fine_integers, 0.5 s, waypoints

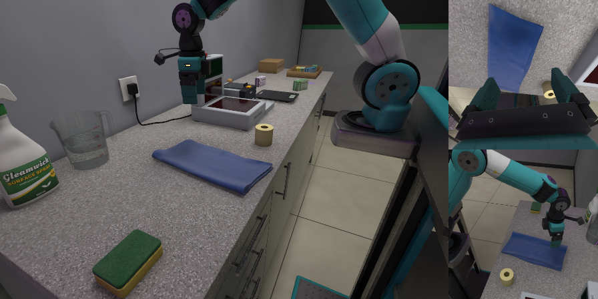R 686 13 1098, -1 0 -100, 34 -94 0, 94. Camera 303 566 1275, 41 -78 -47, -89 -46 -1
68649,1279,109774,-30945,-5363,180,9379

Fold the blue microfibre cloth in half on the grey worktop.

done
